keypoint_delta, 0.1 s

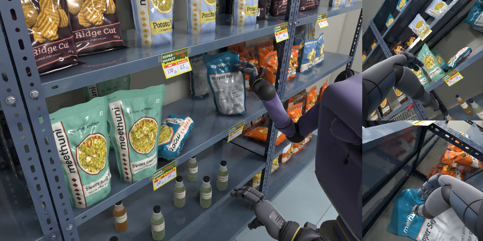R 253 382 1261, -82 -26 51, 53 1 85, 24, tips 17 20 105, 26 60 106, 7 60 106. L 166 573 577, -63 53 57, 41 85 -33, 83, tips 17 11 104, 26 -92 107, 7 -92 107. Camera 1547, 0 46 89, 100 1 0

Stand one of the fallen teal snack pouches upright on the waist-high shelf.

R500500503504500505497500494t500504500i500496500m500496500 L500500500
